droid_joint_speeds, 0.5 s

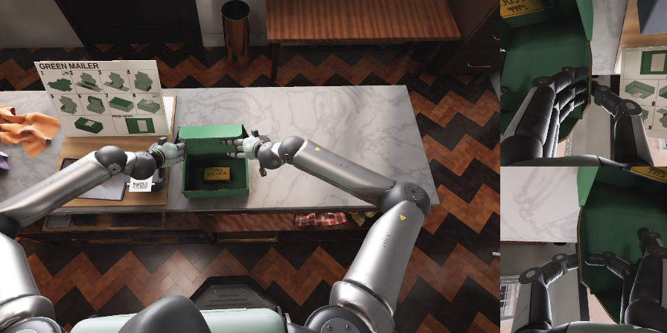R joints 72 44 -89 103 -41 -35 21, 654 -122 1019, 61 25 -75, -33 94 4, 0, tips 0 -8 129, 23 78 145, 0 9 130, -23 86 142. L joints 65 44 -79 107 -48 -41 23, 636 121 1031, 63 -22 -75, 29 96 -3, 0, tips 0 14 144, 23 -2 144, 0 -2 147, -23 -3 146. Torso joints 870. Base. Camera 156 -100 1940, 40 -2 -92, -4 -100 1

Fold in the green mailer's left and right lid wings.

[0.00, 0.01, 0.00, 0.01, 0.01, 0.01, -0.02, 0.96, 0.000, -0.017, 0.004, 0.000, 0.003, -0.001, 0.000, 0.020, 0.006, 0.000, -0.002, 0.002, 0.00, 0.01, 0.00, 0.01, 0.01, 0.01, -0.01, 0.97, 0.000, 0.021, 0.004, 0.000, -0.014, 0.002, 0.000, -0.018, 0.001, 0.000, -0.019, 0.003, 0.000, 0.000, 0.000, 0.000]
